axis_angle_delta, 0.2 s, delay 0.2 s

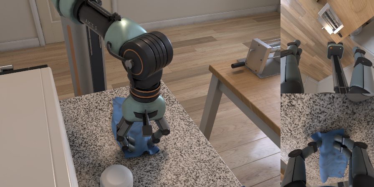R 435 -565 16, -1 -1 -100, -86 -51 1, 27, tips 0 -21 143, 12 24 145, -12 22 145. L 656 237 292, 0 0 -100, 0 -100 0, 126, tips 0 75 145, 12 -74 147, -12 -74 147. Camera 580 -924 474, -31 72 -63, 91 41 2

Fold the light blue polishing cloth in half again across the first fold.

right position: -0.1 0.0 1.8; rotation: 0.04 0.03 1.00 5.1; gripper: 5.2; thumb: 0.0 -1.5 0.2; index: 0.0 1.1 0.2; middle: 0.0 1.4 0.2
left position: 0.1 0.0 0.0
